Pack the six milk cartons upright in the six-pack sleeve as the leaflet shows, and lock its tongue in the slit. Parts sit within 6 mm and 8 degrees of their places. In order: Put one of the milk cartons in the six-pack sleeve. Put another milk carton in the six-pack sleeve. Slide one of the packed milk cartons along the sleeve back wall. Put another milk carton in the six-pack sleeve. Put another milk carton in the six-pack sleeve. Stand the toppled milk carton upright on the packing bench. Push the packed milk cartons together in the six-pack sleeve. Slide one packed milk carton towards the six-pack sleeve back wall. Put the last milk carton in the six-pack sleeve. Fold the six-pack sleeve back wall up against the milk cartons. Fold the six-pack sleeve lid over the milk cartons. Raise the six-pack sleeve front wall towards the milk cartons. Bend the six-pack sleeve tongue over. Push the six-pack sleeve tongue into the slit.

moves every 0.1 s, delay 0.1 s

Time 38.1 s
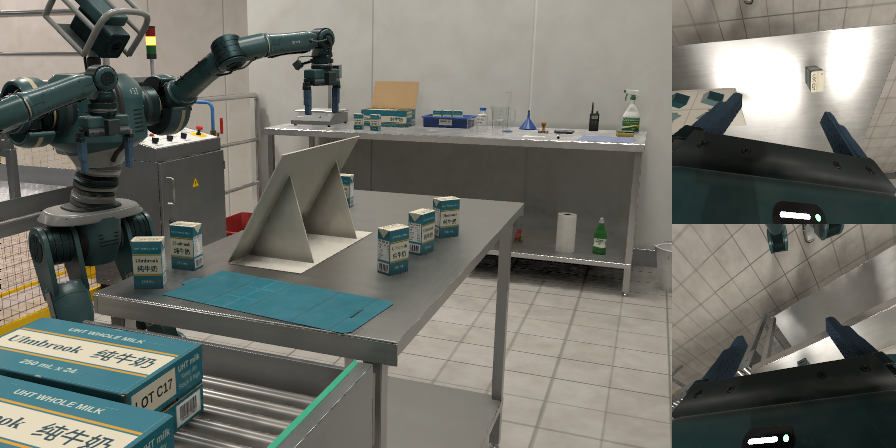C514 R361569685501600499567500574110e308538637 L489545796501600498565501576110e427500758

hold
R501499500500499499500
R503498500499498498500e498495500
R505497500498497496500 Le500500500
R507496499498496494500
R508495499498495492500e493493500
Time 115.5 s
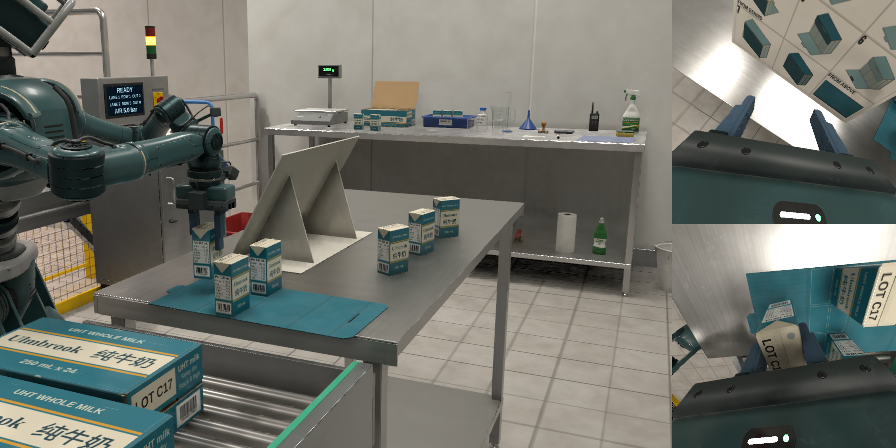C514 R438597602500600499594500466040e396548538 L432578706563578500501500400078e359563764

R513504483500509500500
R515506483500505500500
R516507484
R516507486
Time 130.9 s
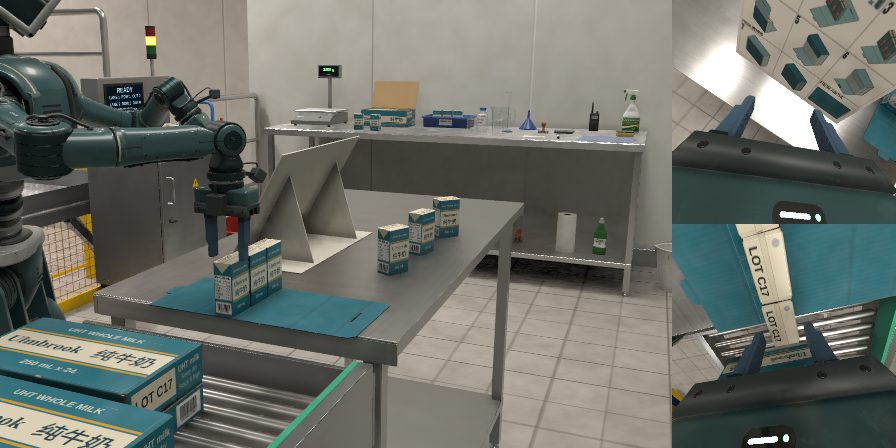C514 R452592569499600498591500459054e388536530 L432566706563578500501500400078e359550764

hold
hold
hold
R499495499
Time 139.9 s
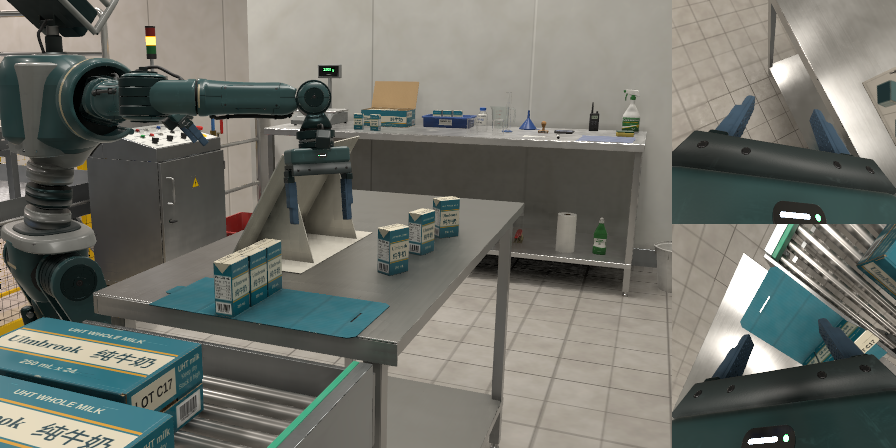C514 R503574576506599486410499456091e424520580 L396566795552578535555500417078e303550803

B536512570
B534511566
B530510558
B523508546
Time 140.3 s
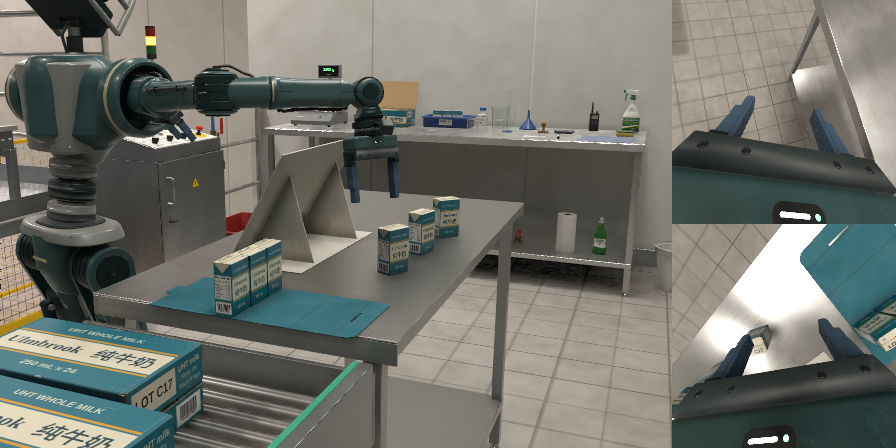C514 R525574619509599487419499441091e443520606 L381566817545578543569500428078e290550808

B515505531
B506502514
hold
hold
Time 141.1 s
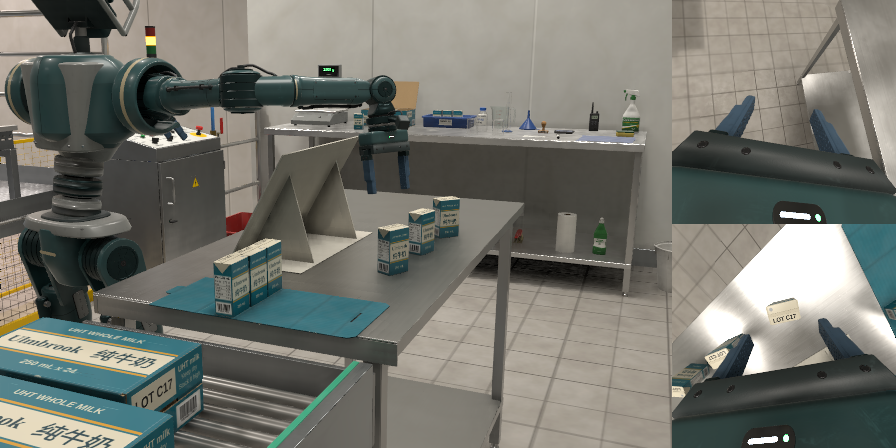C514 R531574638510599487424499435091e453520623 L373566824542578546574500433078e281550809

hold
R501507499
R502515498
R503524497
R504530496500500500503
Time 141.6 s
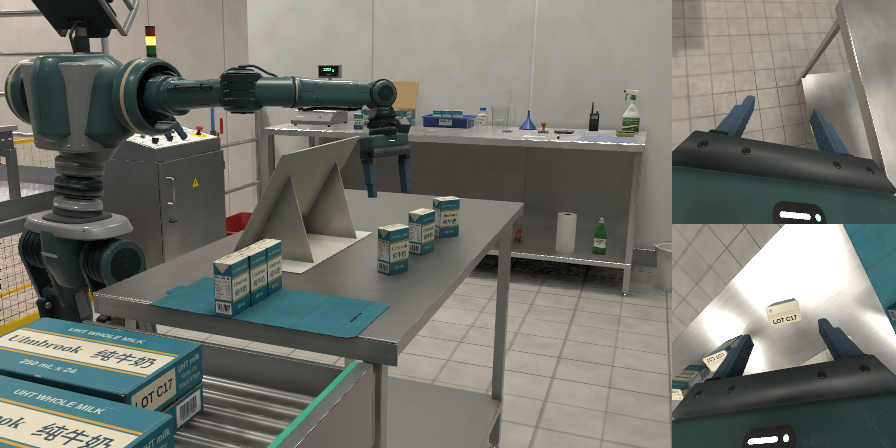C514 R532578638510599487424499435091e454520624 L373566824542578546574500433078e281550809

R504533496
R504533496501500500496
R504533496
R504532495
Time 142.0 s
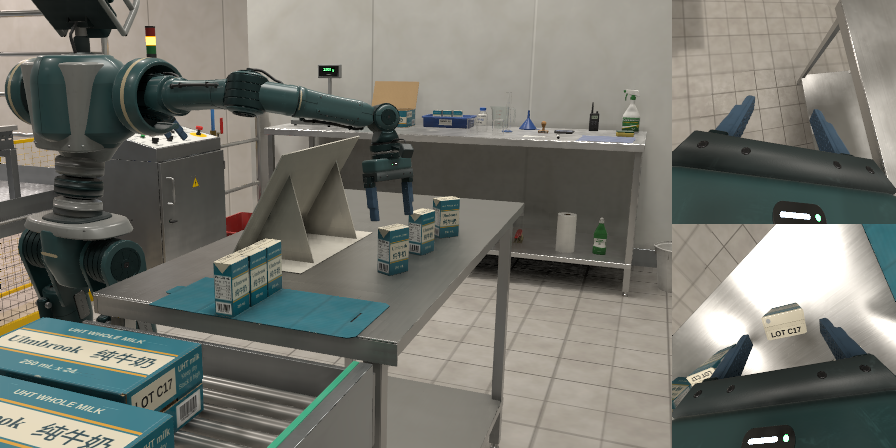C514 R534592636509599488424500435090e457522627 L373566824542578546574500433078e281550809

R503526496500499499496
R502519497
R501509499500500500496
R500503500
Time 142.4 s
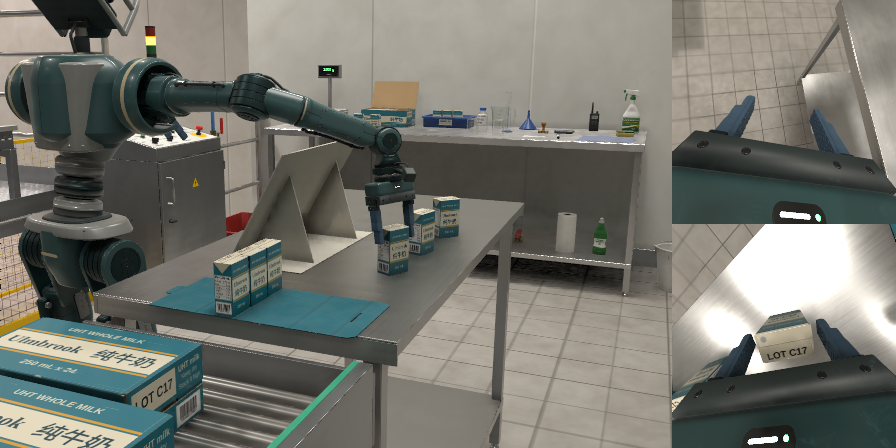C514 R535602635510599488424500435082e459524629 L373566824542578546574500433078e281550809

hold
R500500500
R500500500500500500496
R500500500
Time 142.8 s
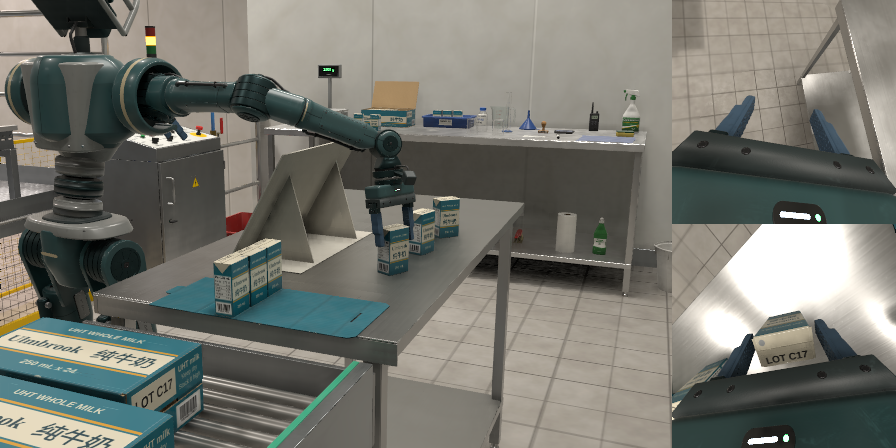C514 R535603635510599488424500435078e459524630 L373566824542578547574500433078e281550809

R500500500500500500496
hold
R500500500500500500496
hold
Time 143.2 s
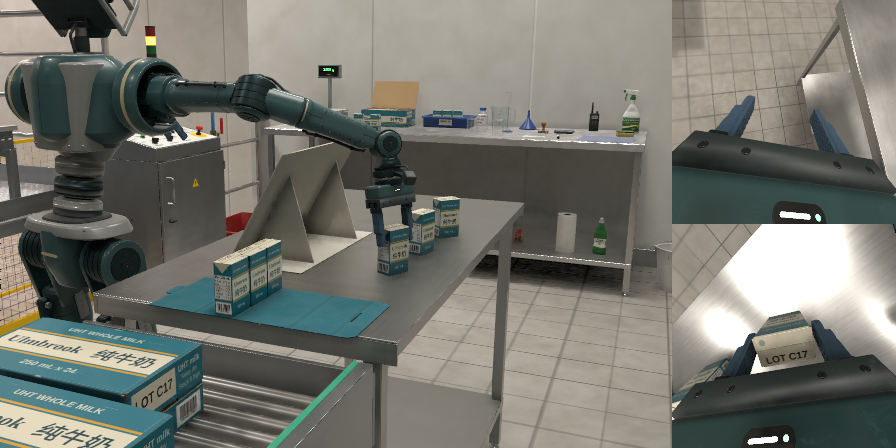C514 R535603635510599488424500435070e459524630 L373566824542578547574500433078e281550809

R500500500500500500496
hold
R500500500500500500496
hold
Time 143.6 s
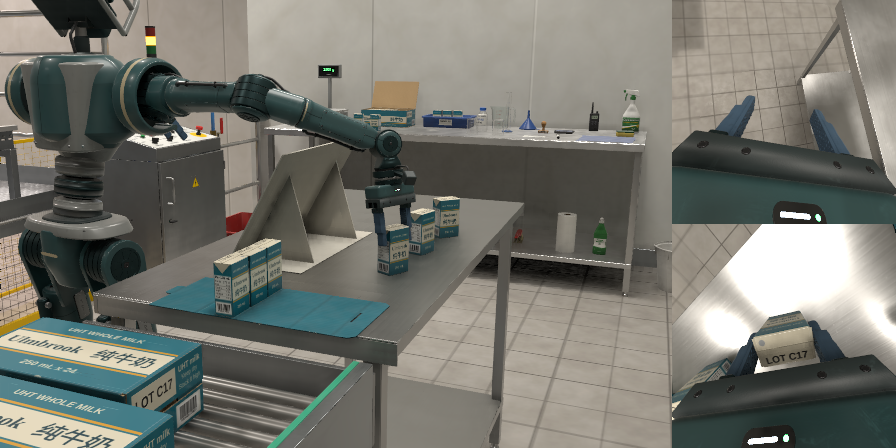C514 R535603635510599488424500435063e459524630 L373566824542578547574500433078e281550809

R500500500500500500496
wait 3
R500489500
R500476500
R501462500
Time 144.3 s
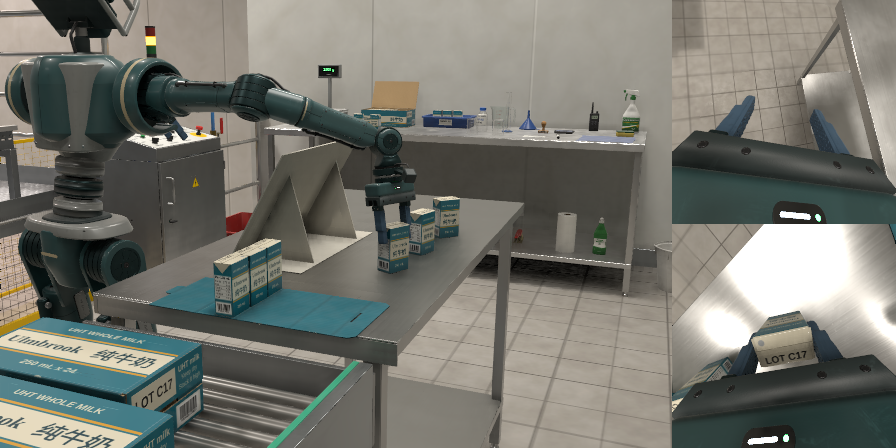C514 R535598635510599488424500435063e458523628 L373566824542578547574500433078e281550809

R500454500
R500451501e494498493
R500453500
R500460500
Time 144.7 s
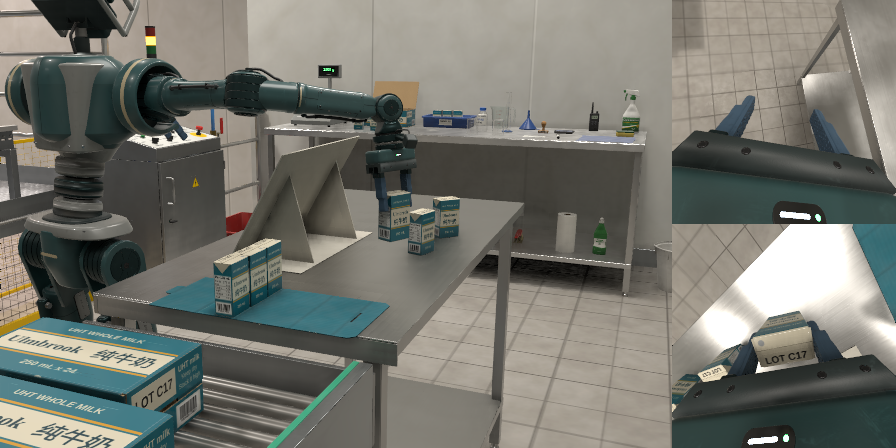C514 R535581635510599488424500435063e456521626 L373566824542578546574500433078e281551809

R500469499
R500484500
hold
R500499501
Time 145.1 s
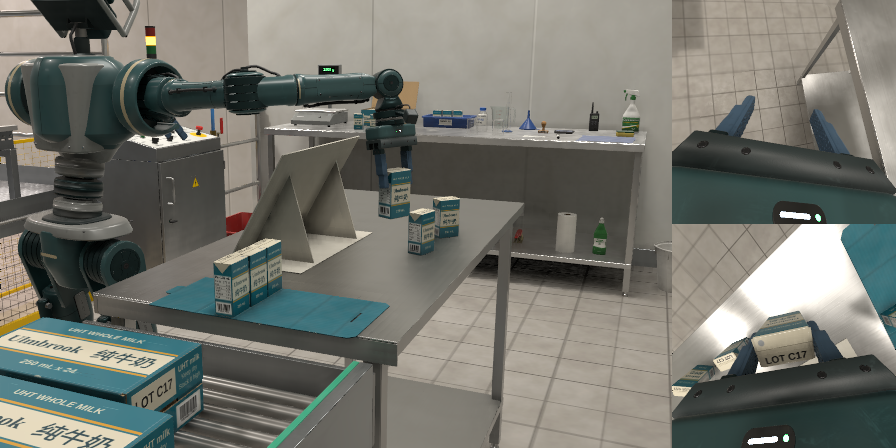C514 R535571635510599488424500435063e455521625 L373566824542578547574500433078e281551809

hold
R500499500 B499500500
B494499500
B484498500
B473497500
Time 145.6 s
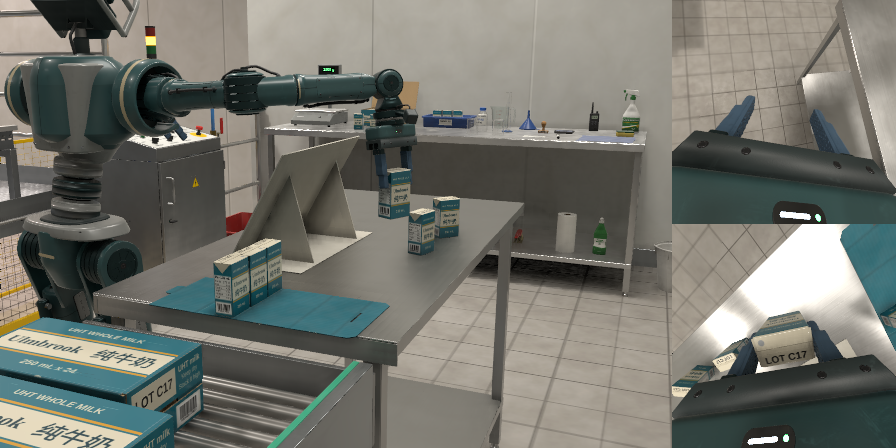C514 R534571633510599488424499435063e454521623 L372566822542578546574500433078e280551807

B462495500
B453494501
B445493501
B439493501
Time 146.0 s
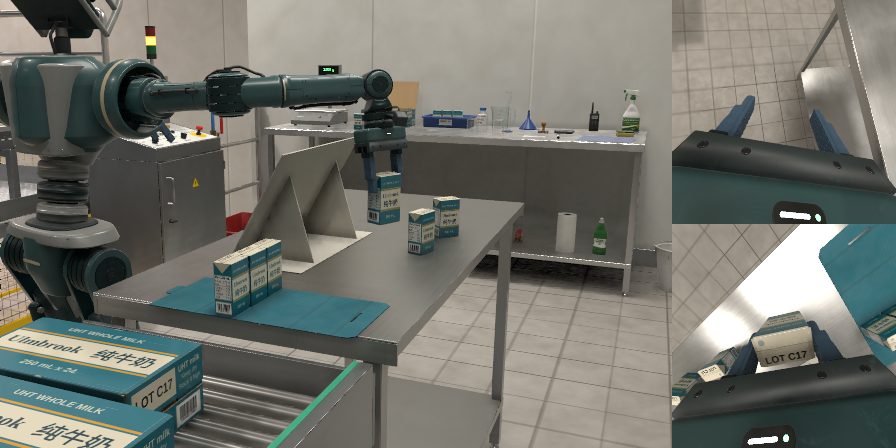C514 R526571615510599488424500435063e446521606 L363566805542578546574500433078e272551790

B435492500
B433492501
B433492501
B435492501
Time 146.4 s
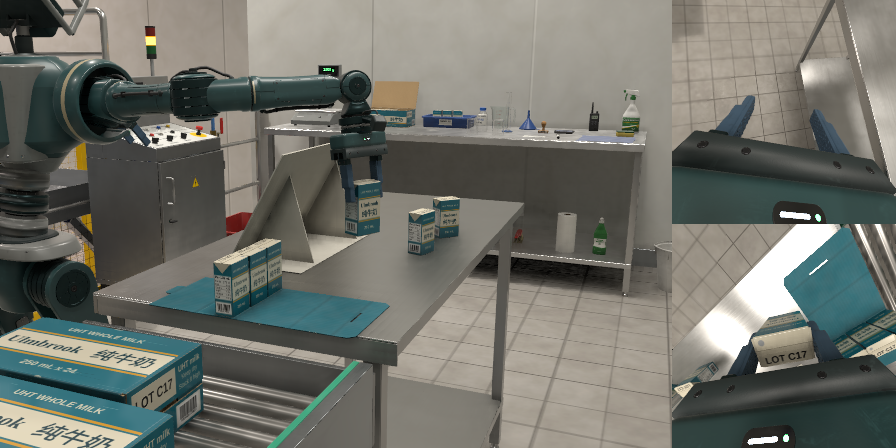C514 R515571593510599488424500435063e437521587 L352566782542578547574500433078e262551770

B440492500
B446493500
B453494500
B463496501
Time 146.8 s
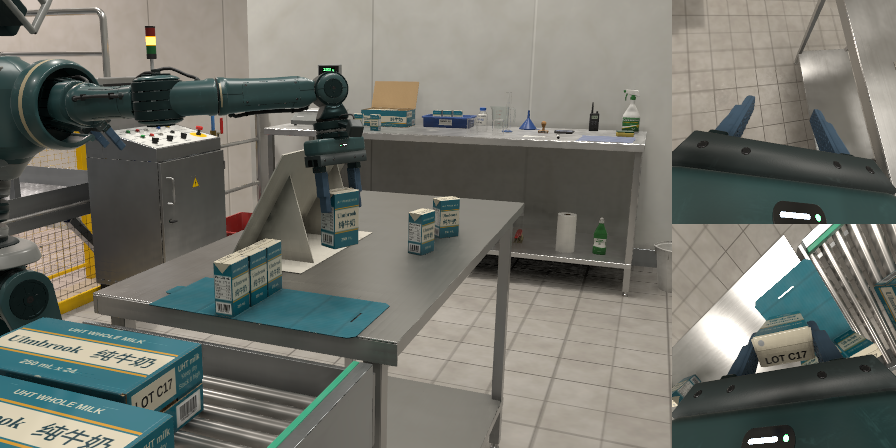C514 R503571568510599489424500435063e423521559 L340566758542578547575500433078e248551742

B473497501
B485498500
hold
hold
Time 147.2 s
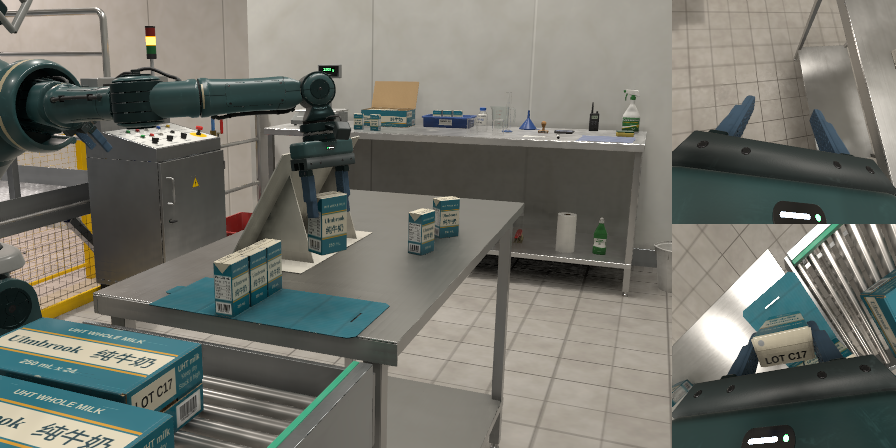C514 R499571562510599489424500435063e420521553 L336566750542578547575500433078e245551735

hold
hold
hold
hold
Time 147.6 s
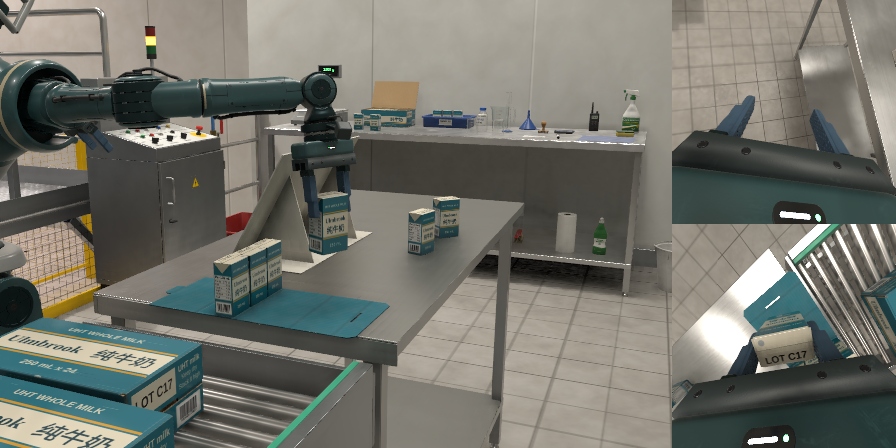C514 R500571562510599488424500435063e420521553 L337566751542578547575500433078e245551736

hold
R493499502500499500500
R485499504500497500500
R475498505500495500500
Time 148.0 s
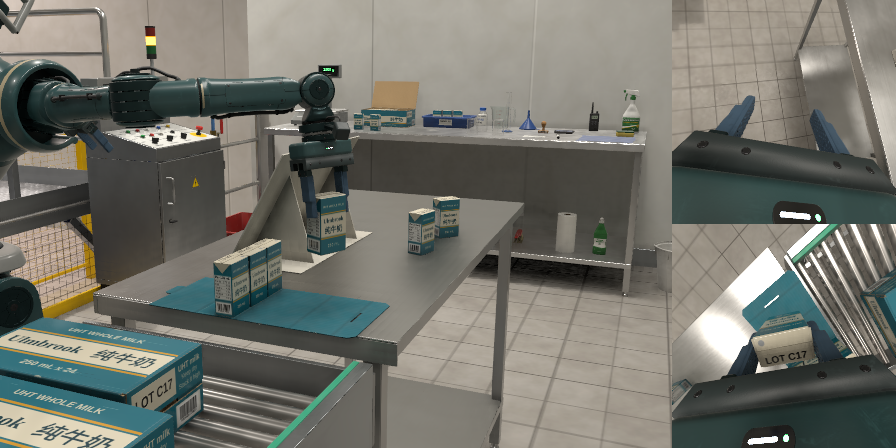C514 R497571563510599489426500433063e418520550 L337566751542578547575500433078e245551736

R467498507500493500500
R459498510500491500500
R453499512500490501500e466491476
R449498513501489501500
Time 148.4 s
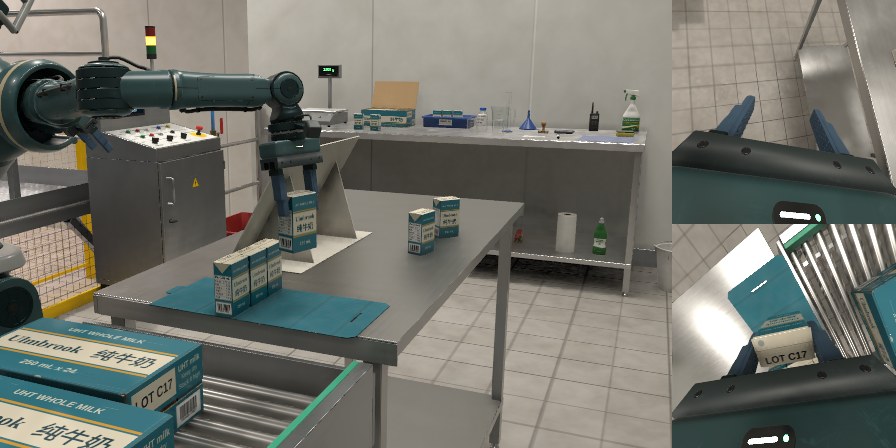C514 R480570567512599489434500424063e405515540 L337566751542578547575500433078e245551736

R447498513501489501500
R447498512500489500500e463494482
R447499512500489500500
R447499512500489501500
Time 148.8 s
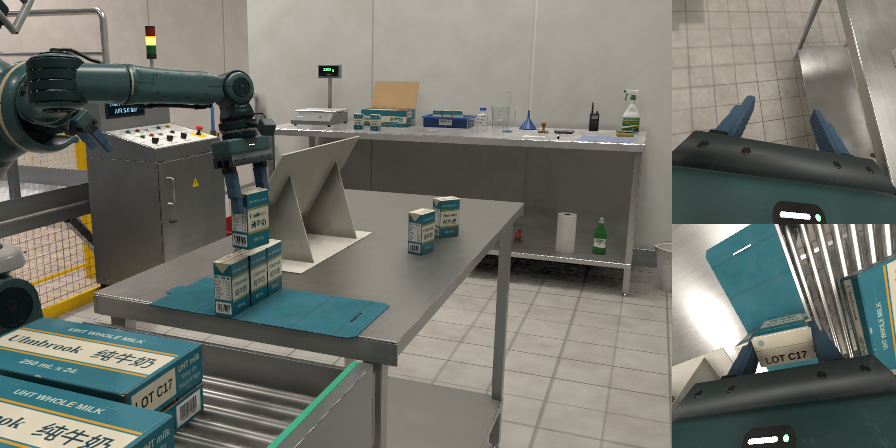C514 R458570571514599492447500415063e389512532 L337566751542578547575500433078e245551736

R450501512501489501500e466499489
R462512510501492501500
R477526506500495501500
R490540502500497501500
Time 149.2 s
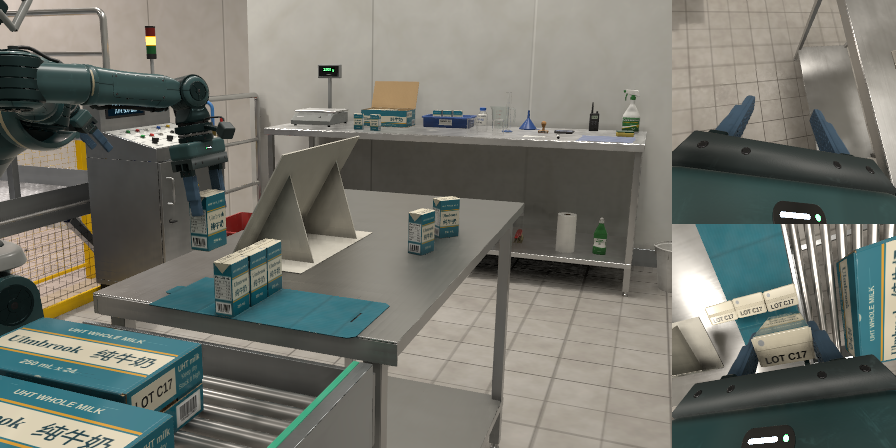C514 R443574575514599494457500410063e379512528 L336566751542578547575500433078e245550735

R498545500500499500500e506508501
R501542499
R501536499
R501526499
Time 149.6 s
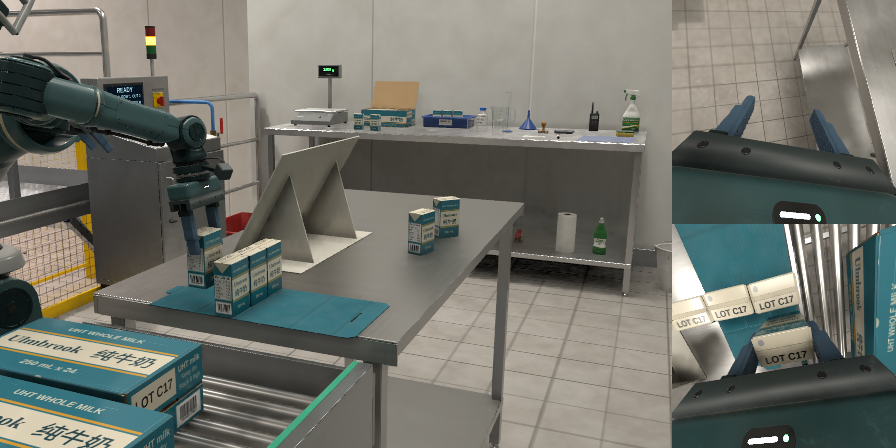C514 R442594575514599494459500409063e383515529 L337566751542578547575500433078e245551736

R501518500
R500509500
hold
hold
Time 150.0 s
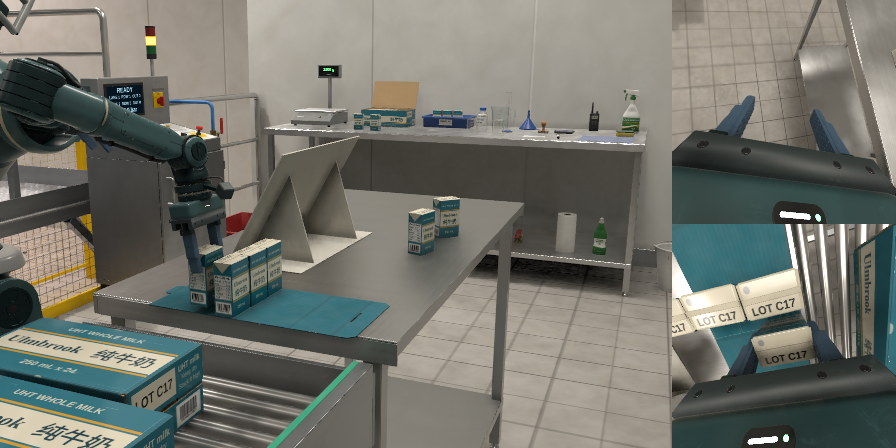C514 R442599575514599494459500409063e385515529 L337566751542578547575500433078e245551736

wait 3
R501500500
R502500499
R503501499e501504499
R503501499
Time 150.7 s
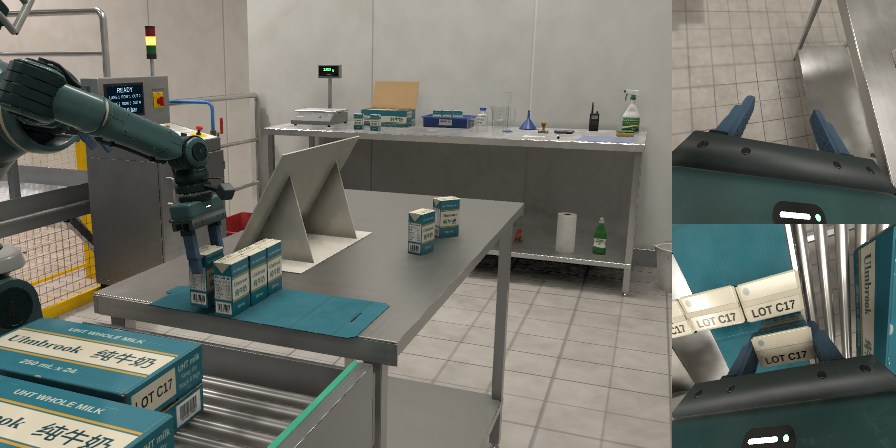C514 R443599574514599494459500409063e385516529 L337566751542578547575500433078e245551736

R504501498
R504502498
R504501498
R504502498
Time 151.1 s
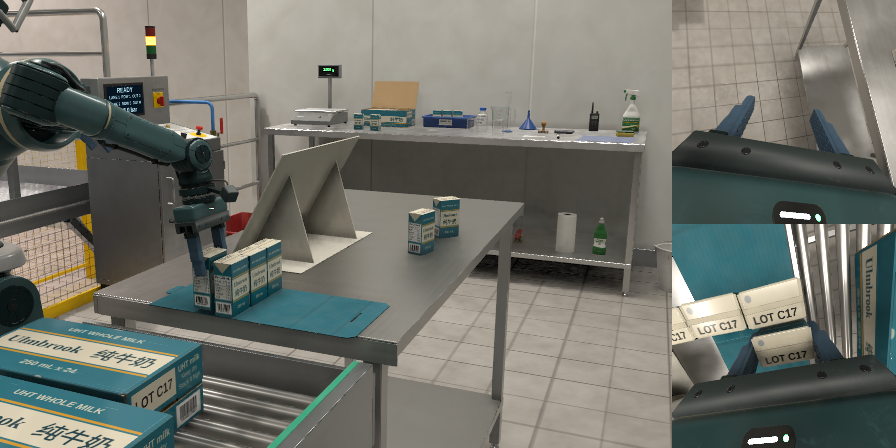C514 R444600574514599494459500409063e386516530 L337566751542578547575500433078e245550735

R503502499
R502503500
R501503500
R500503500
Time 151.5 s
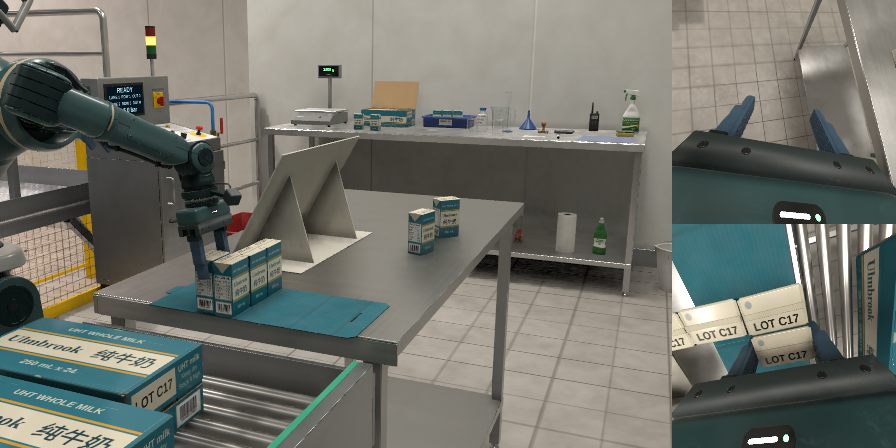C514 R445602573514599494459500409063e387517530 L337566751542578547575500433078e245550735

R500503500
R500499500
hold
hold
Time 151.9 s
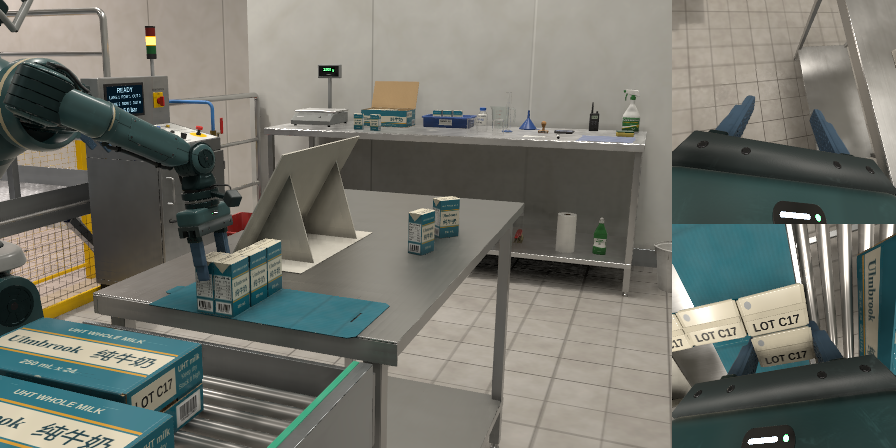C514 R445602573514599494459500409063e388517530 L337566751542578547575500433078e245550735

hold
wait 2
R500500500500500500514
R500500500500500500513
hold
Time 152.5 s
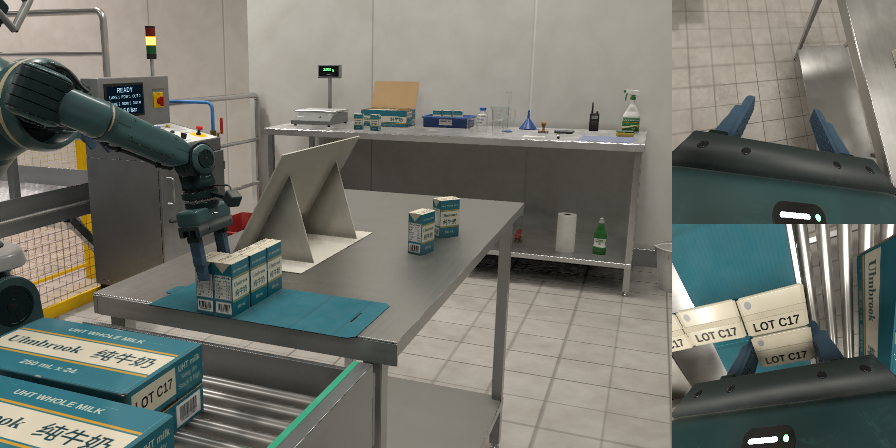C514 R445602573514599494459500409073e388517530 L337566751542578547575500433078e245550735

hold
hold
hold
R499493501
R497486501
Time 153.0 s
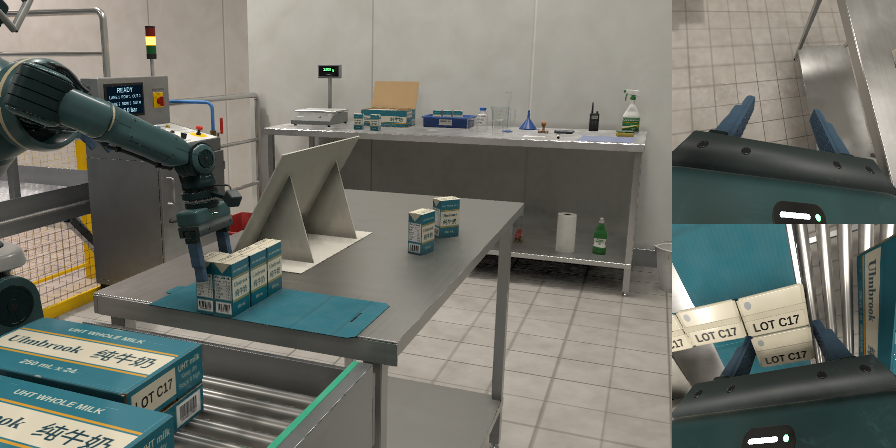C514 R445602573514599494459500409076e388517530 L337566751542578547575500433078e245550735

R496476501
R496470502500500500504
R502467500e491496498
R511469498500501500500
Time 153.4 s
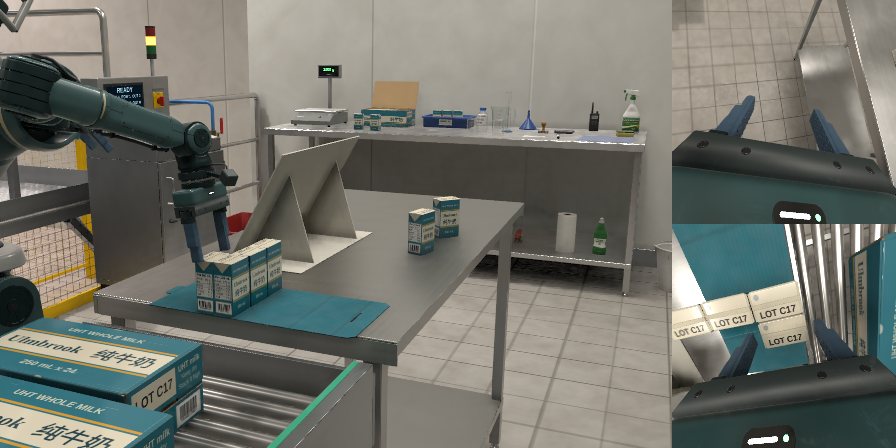C514 R444591574514599494459500409080e384514529 L337566751542578547575500433078e245550735

R526477494500504500500
R538485490500505500503
R544490488500506500500e526506509
R545491488500506500503
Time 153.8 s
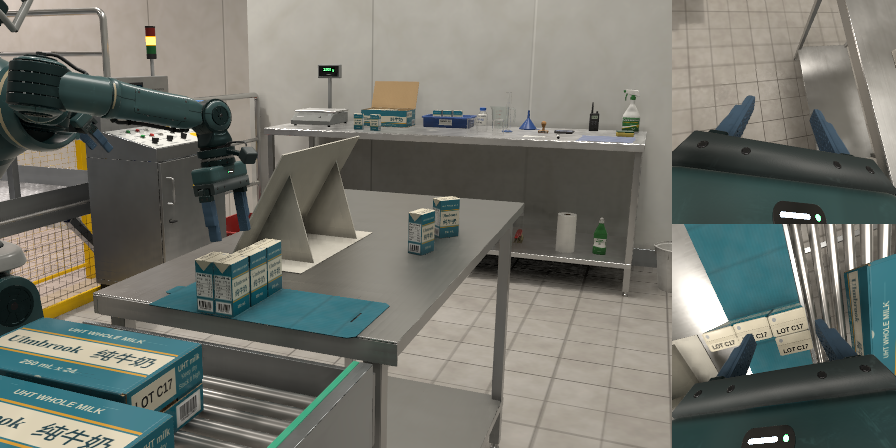C514 R459582570513599493453500412083e390514531 L337566751542578547575500433078e245551735

R545491488500506500500
R545490487500506500503
R545491487499506499500
R545492488499505499500
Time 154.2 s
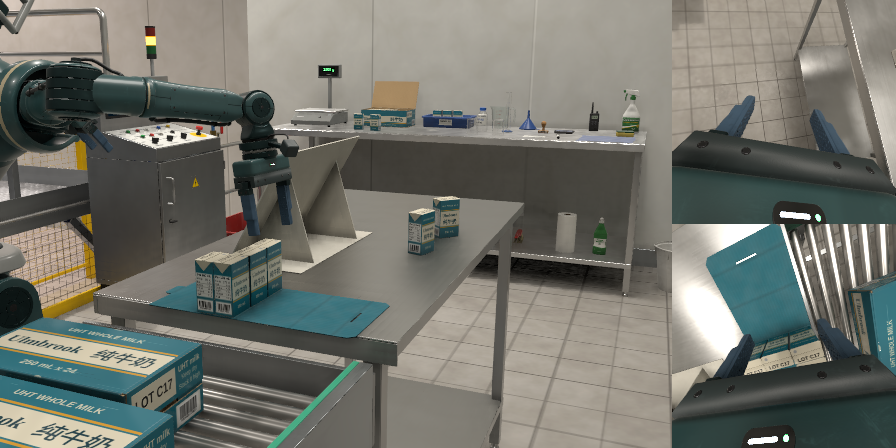C514 R478578565512599492445500416089e403516538 L337566751542578547575500433078e245551736

R540492489499505499500
R534493491500504499503
R525495492500503499500
R518497494499502499500
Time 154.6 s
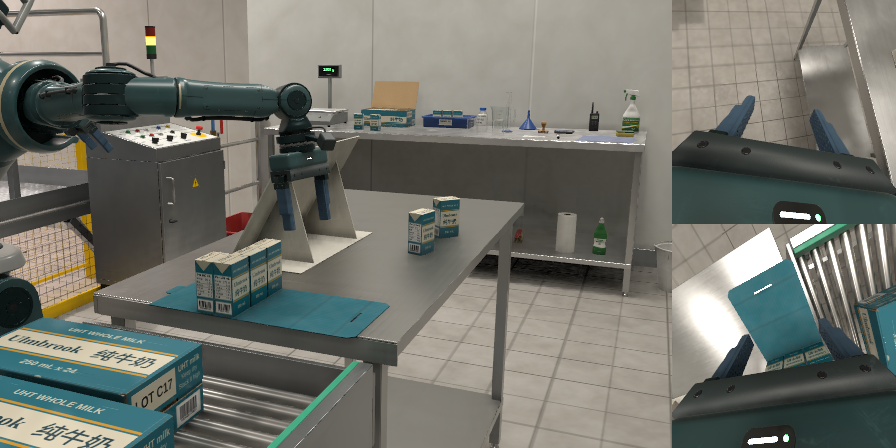C514 R491575562512599492441500420092e411518544 L337566751542578547575500433078e245551736

R510498497
hold
hold
hold
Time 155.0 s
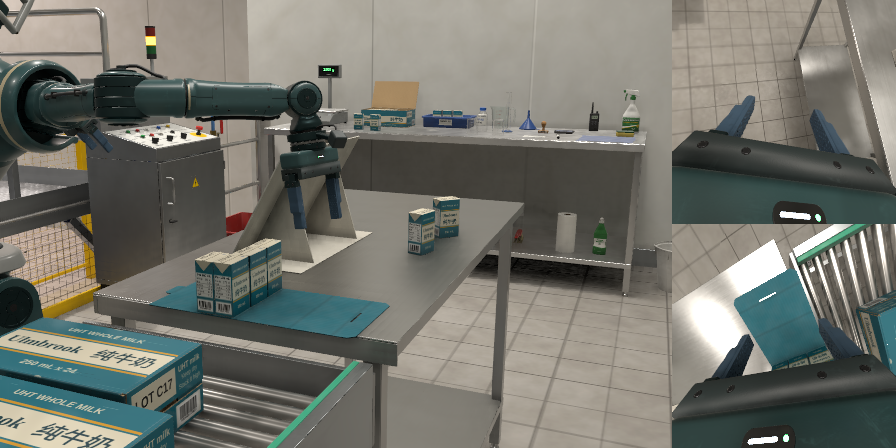C514 R495574561513599491440500420092e414519547 L337566751542578547575500433078e245551736

B502500500
B507501500
B515502500
B524504500
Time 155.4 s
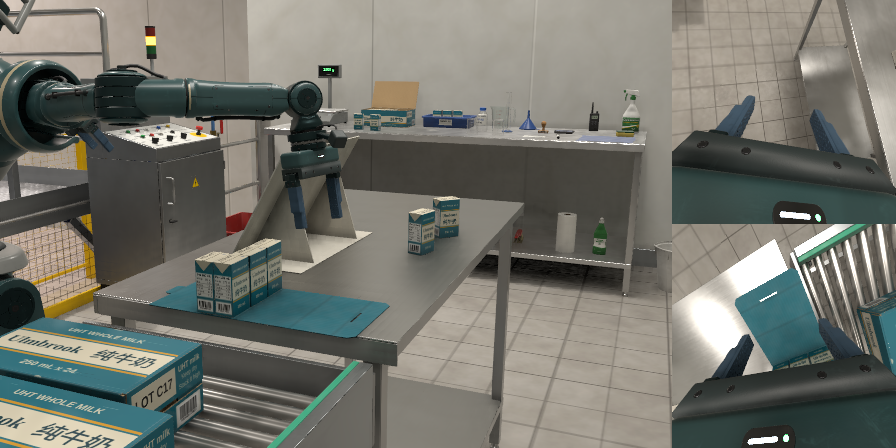C514 R495574562513599491439500420092e415519548 L337566752542578547575500433078e246551737

B532505500
B540506500
B546506500
B552507500
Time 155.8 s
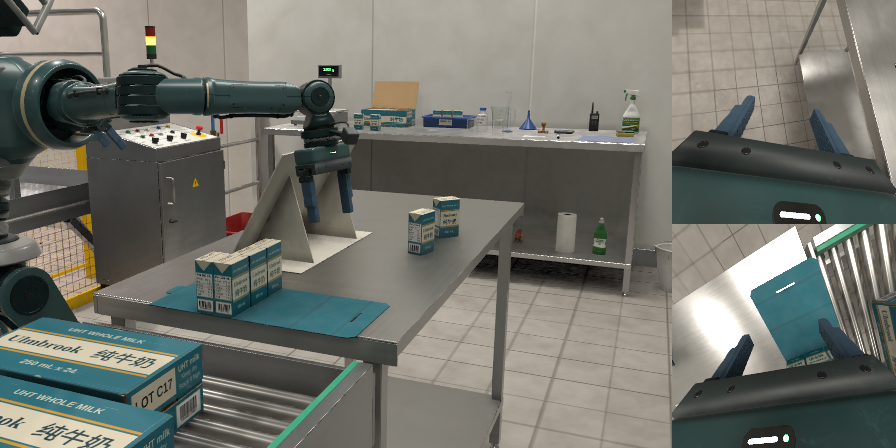C514 R503574578513599491440500420092e422519564 L344566768542578547575500433078e253551753

B557508499
B562509499
B567509500
B569509500
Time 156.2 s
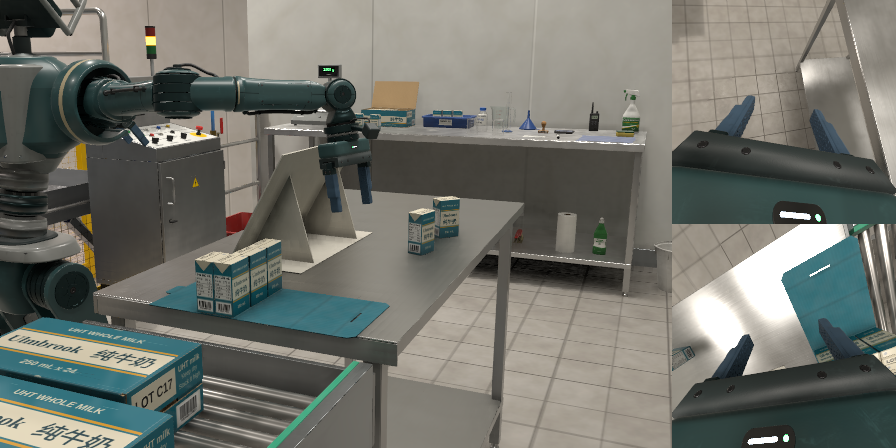C514 R514574602513599490439500420092e433519588 L356566792542578547574500433078e264551777

B571510500
B572510500
B572510500
R500500500 B571510499
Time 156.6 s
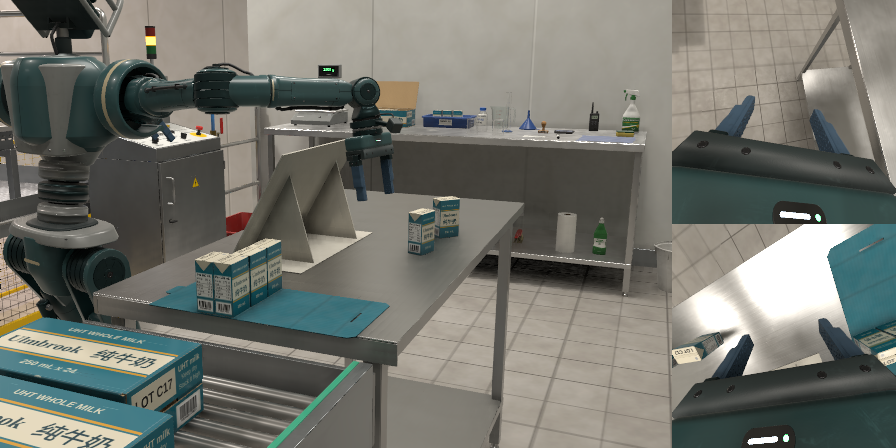C514 R527574630513599490439500420092e446519616 L369566820542578547574500433078e277551805

B569510499
B566509500
B562509500
B557508500
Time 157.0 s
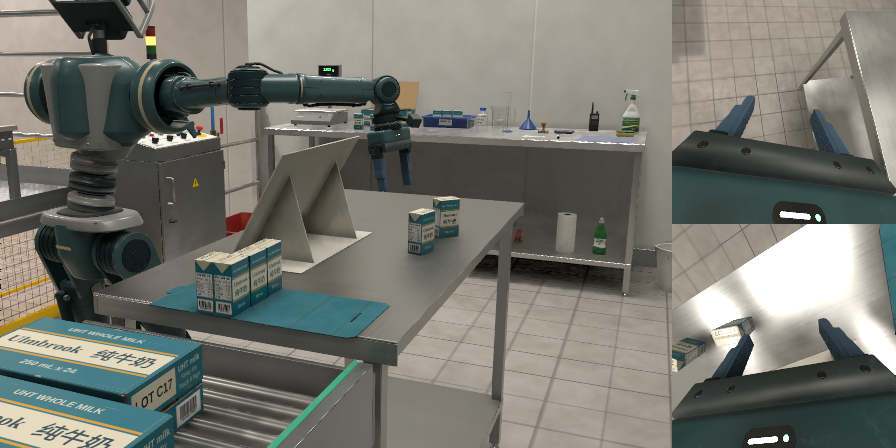C514 R539574656513599490439500421092e458519641 L381566846542578547574500433078e290551831

B552507500
B546506500
B540506499
B532505499
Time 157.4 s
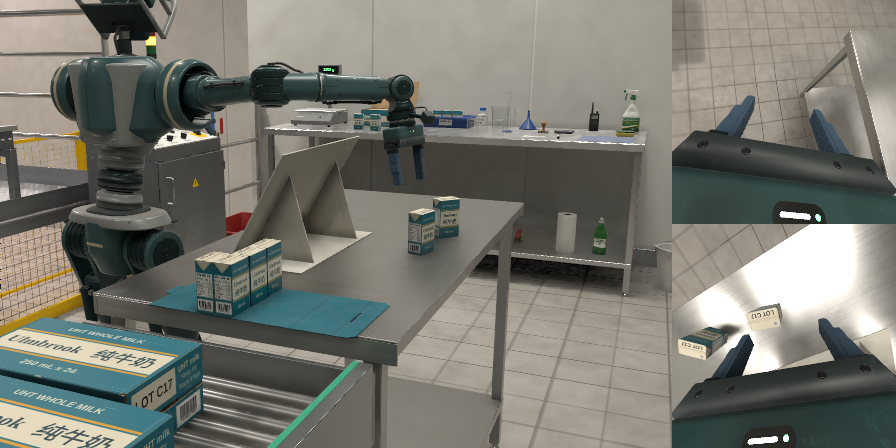C514 R548574674513599490439500421092e467519660 L390566865542578546574500433078e298551849

B524503500
B516502501
B508501500
hold
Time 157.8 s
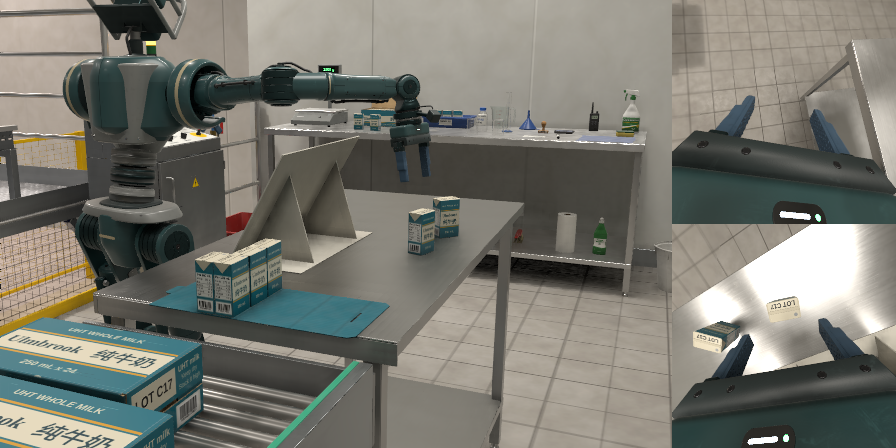C514 R551574681513599490439500421092e470519667 L393566872542578546574500433078e302551856

hold
hold
hold
hold
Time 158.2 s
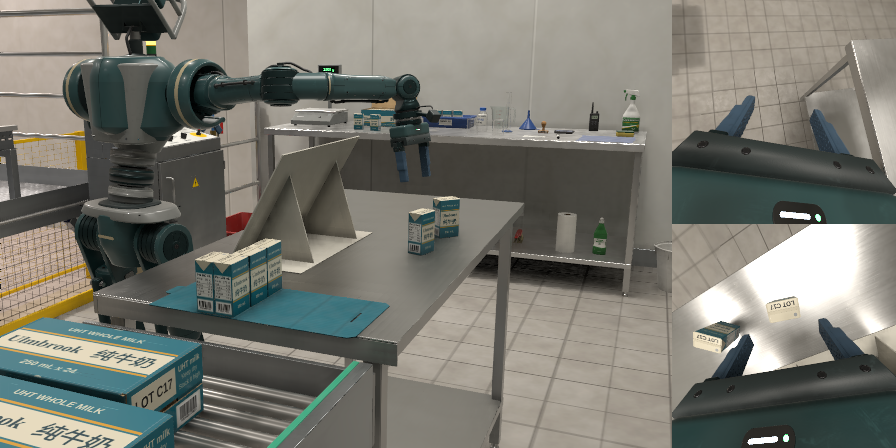C514 R551574680513599490439500421092e470519666 L393566871542578547574500433078e302551856

hold
hold
R502507499
R503515497500501500500
R505524496
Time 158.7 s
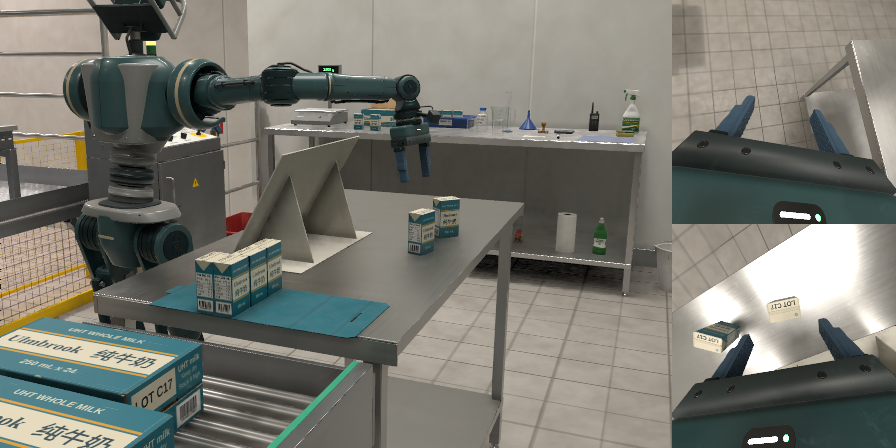C514 R551576680513599490439500421092e471519667 L393566871542578547574500433078e302551856

R506529494500501500503
R507532494500501500500
R507533495500501500496
R506533496
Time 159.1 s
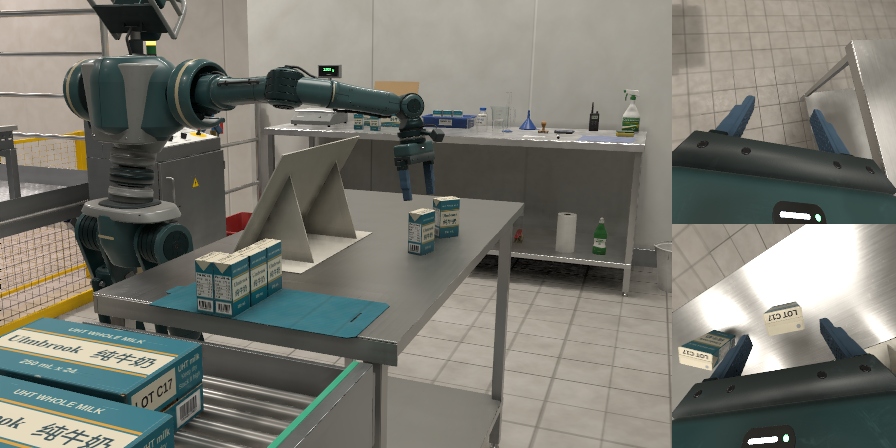C514 R553587678512599490438500422095e473521669 L393566871542578547574500433078e302551856

R505532497500501500496
R503527497500500500496
R502519498
R501509499500500499496
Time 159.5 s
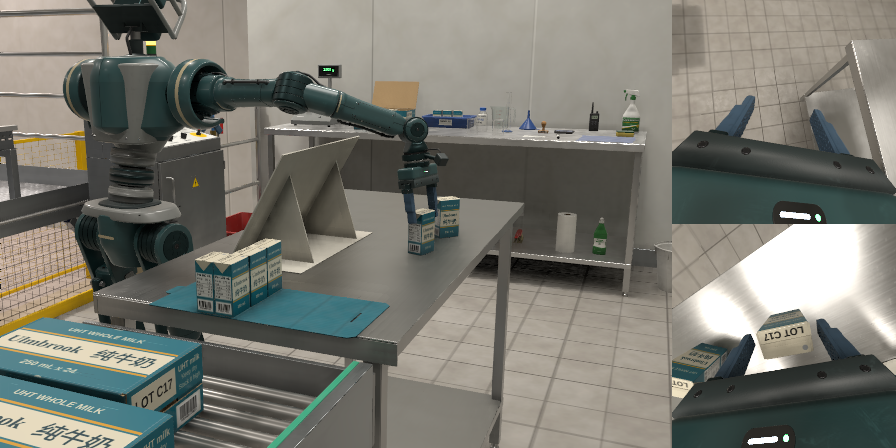C514 R555601677512599490437500422087e477524674 L393566871542578547574500433078e302551856

R501503499
R500500500500500500497
hold
hold
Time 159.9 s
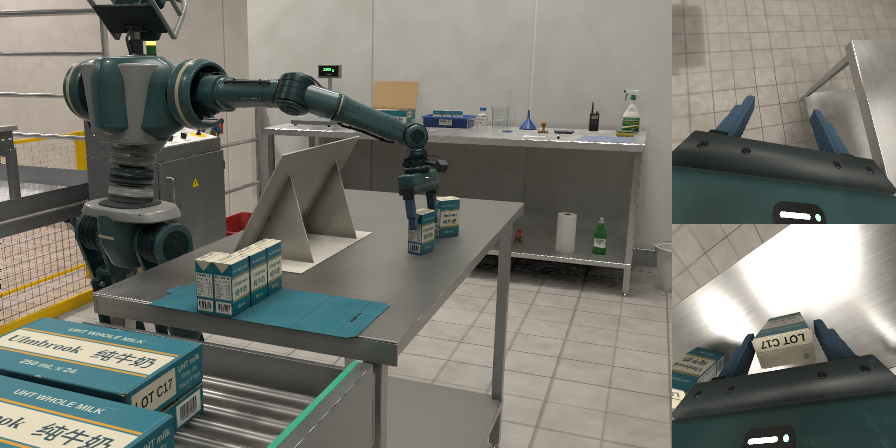C514 R556603676512599490437500422080e478524674 L393566871542578547574500433078e302551856

R500500500500500500496
hold
R500500500500500500496
hold
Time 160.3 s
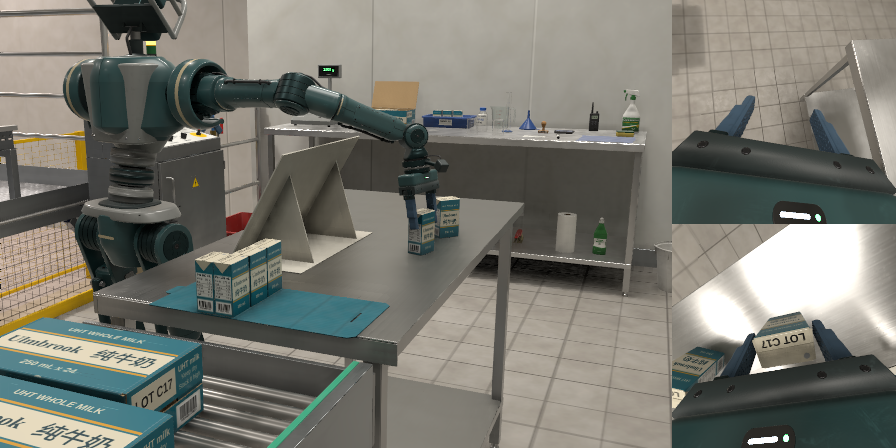C514 R556603676512599490437500422076e478524674 L393566871542578547574500433078e302551856

R500500500500500500496
hold
R500500500500500500496
hold
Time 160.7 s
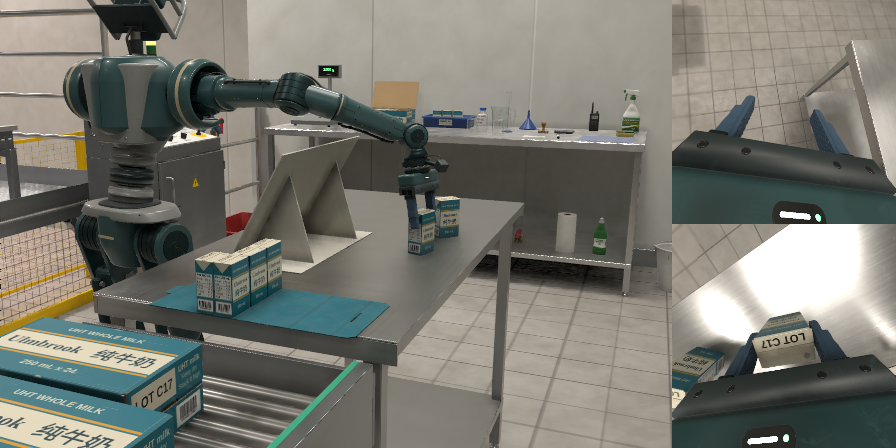C514 R556603676512599490437500422064e478524674 L393566871542578547574500433078e302551856

R500500500500500500496
hold
R500500500500500500496
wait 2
R500489500
R500476500
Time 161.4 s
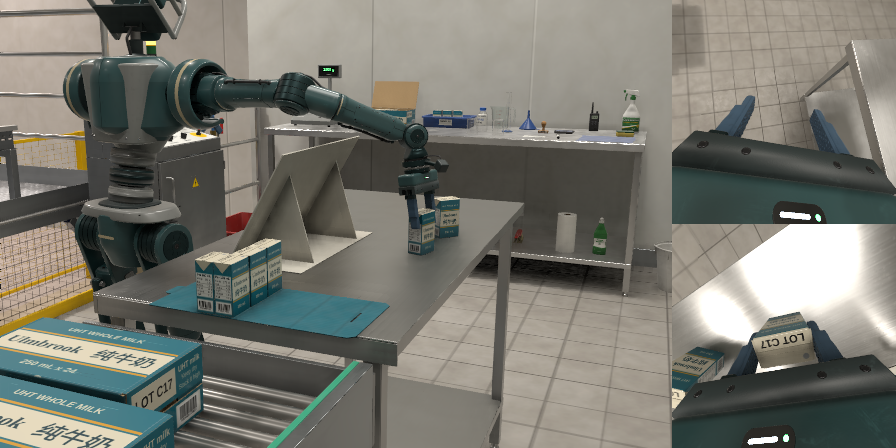C514 R556602676512599490437500422063e477524674 L393566871542578547574500433078e302551856

R499462500
R498454500e491496490
R499451500
R500453500
